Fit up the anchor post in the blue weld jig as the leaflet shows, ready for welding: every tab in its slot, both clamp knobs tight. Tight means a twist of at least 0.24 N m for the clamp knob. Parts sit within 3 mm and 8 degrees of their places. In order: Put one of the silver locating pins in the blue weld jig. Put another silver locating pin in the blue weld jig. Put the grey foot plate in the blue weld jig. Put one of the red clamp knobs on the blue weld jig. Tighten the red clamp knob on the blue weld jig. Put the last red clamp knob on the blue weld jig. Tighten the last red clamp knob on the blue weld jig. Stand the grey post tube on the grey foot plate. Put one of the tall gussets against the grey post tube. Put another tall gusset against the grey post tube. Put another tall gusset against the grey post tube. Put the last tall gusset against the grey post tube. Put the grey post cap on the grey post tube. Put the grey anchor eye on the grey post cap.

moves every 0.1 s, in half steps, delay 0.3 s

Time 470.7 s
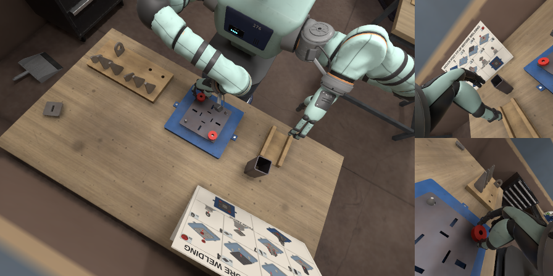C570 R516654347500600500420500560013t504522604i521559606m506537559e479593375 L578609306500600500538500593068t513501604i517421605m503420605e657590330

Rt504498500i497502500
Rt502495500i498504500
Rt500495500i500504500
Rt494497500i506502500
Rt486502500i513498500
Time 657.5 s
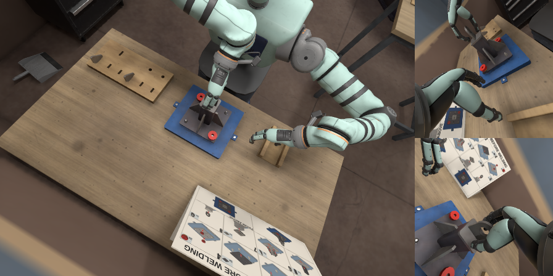C570 R519625329486599502462496407042t512512605i518567606m503567606e467563384 L568639300500600500599500483070t513502605i518419606m503419605e656619317

R456478538 L518484508
R456484542 L518484510
R456488544 L518482510
R454490546 L518482510
R454492548 L518482510
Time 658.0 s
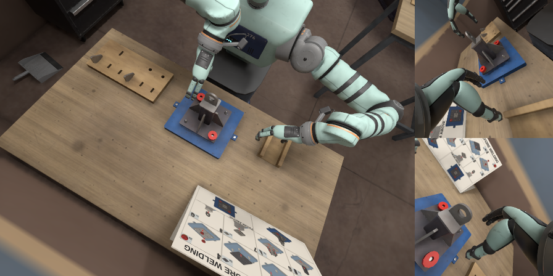C570 R507619338487599501462496407070t512498605i518580606m503581606e456561398 L572635302499600500599500483070t513502605i518419606m503419605e660615321

R456492548 L518482510
R456490548 L518482510
R456490548 L520482510
R456490548 L518482510
R456488546 L518484508
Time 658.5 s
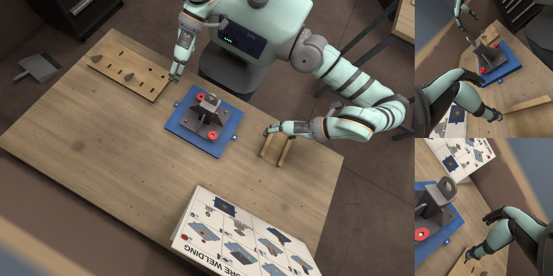C570 R493617352487599501462496407070t512498605i518581606m503581606e446564415 L578631304499600500599501484070t513502605i518419606m503419605e663614325

R460490540 L516484508
R470492534502500502500e470546526 L512486508
R474494528e458574494 L510488508
R476494522e460578480 L508492506
R482496516500502500500e472562480 L504494504
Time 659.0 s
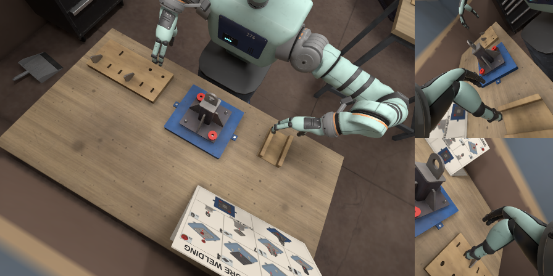C570 R483615362486599501463496407070t512498605i518581606m503581606e438572431 L582627305499600499599501484070t513502605i518419606m503419605e664615327

R492498510e486534486 L502494504
L502496504
hold
hold
hold
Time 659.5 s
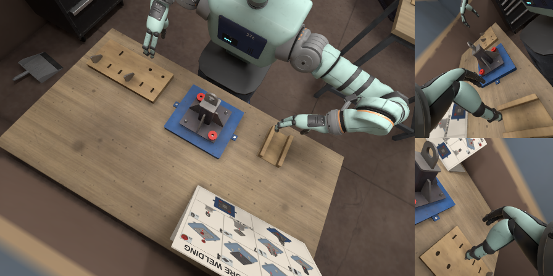C570 R478614366486599501462496408070t512498605i518581606m503581606e432585428 L583626306500600500599500483070t513502605i518419606m503419605e665615327

hold
hold
R502498502
hold
hold
hold
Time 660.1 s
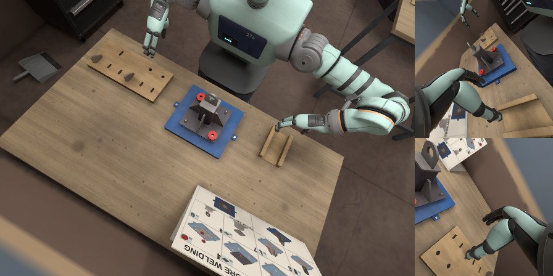C570 R479614366486599502462496408070t512498605i518581606m503581606e432585427 L583626306500600500599500483070t513502605i518419606m503419605e665615327

hold
hold
hold
hold
hold
